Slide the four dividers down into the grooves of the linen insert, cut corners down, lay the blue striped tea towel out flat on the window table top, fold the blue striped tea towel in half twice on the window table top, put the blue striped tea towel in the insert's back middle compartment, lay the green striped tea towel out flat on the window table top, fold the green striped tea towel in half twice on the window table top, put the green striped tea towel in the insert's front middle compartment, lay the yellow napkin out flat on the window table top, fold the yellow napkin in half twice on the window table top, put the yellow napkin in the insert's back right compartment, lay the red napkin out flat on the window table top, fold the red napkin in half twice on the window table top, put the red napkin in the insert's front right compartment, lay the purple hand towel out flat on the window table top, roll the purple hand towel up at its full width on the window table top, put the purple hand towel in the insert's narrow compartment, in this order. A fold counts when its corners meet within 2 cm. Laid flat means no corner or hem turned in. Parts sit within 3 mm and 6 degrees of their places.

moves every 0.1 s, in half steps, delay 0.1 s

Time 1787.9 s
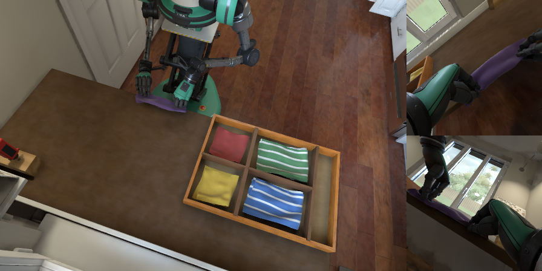C561 R456755448509537408504407463000t515535627i520551626m502550627r487548622l472549609e452731579 L493754435483598497548511587000t515465625i522451625m504449625r488452621l473451610e584732499

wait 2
L500500500t501481494i498508497m501502499r500499500l499499500
L499498502t501491497i499499500m500496500r499493501l500496500
L501498502t500502499i500489501m500489501r499485501l500487500
L501498502t500506499i500487500m500488500r500489500l500487500
L502496501t500509500i500485499m500491500r501492500
L500496500t500505500i500492499m500496500r500495500l500493500
L500498500i500497500
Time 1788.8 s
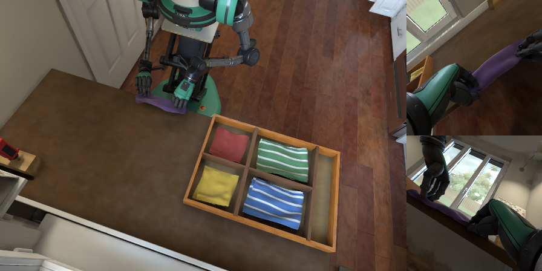C561 R456755448509537408504407463000t515535627i520551626m502550627r487548622l472549609e452731579 L493753436483598497548511587016t515469624i521439625m504436625r488439621l472437610e585732499

Lr500498500
hold
hold
L500490500
L499480502
L498474499
